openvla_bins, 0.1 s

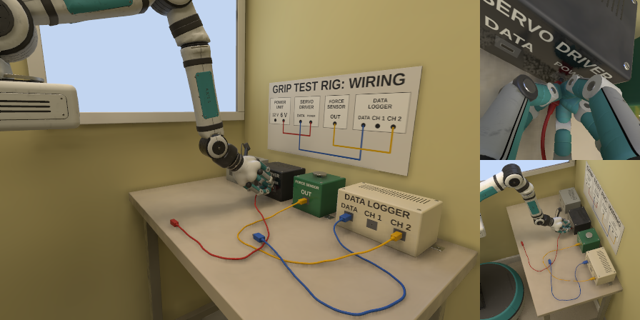R 93 90 888, 68 52 51, 34 39 -85, 3, tips 0 -7 143, 9 -3 143, 4 6 143, -4 13 145, -12 -9 144. Camera 315, 1 -98 -20

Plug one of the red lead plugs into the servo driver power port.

128 128 128 128 128 128 24 128 128 128 128 128 128 128 128 128 128 128 128 128 128 128
